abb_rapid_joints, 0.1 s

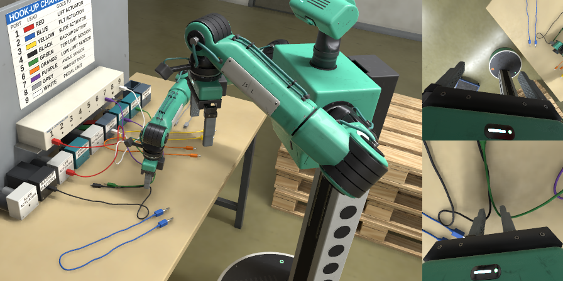R joints 52 39 -75 104 53 -86 83, 543 -181 848, 10 -4 -99, -36 -93 0, 30. L joints 131 52 -94 95 119 -115 49, 505 319 1403, 0 0 -100, 0 -100 0, 110. Torso joints 718. Base. Camera 753 1182 1968, -25 -79 -56, -96 25 8
T_ROB_R: MoveAbsJ [52.0,39.5,-74.7,104.3,53.4,-86.2,82.7], vmax, fine, tool0;
T_ROB_R: g_MoveTo 29.6;
T_ROB_L: MoveAbsJ [130.6,52.4,-93.7,95.2,119.0,-115.3,48.6], vmax, fine, tool0;
T_ROB_L: g_MoveTo 110.0;
Set_torso [718.3];
Set_base [0.0,0.0,0.0];

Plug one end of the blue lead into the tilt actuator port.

T_ROB_R: MoveAbsJ [54.2,39.3,-72.9,107.1,55.8,-90.5,84.0], vmax, fine, tool0;
